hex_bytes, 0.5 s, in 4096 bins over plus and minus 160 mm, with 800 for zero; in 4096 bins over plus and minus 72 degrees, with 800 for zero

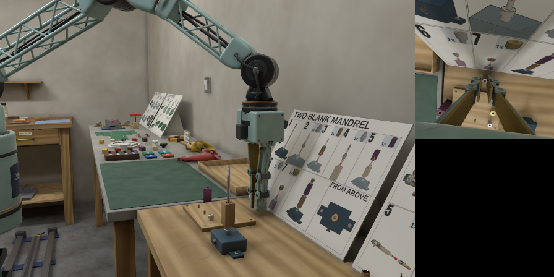R 135 310 927, 1 100 0, 33 -1 -94, 13. Camera 346, 0 15 99, 100 0 0

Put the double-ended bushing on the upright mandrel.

7EF81561780F7FC800FAD
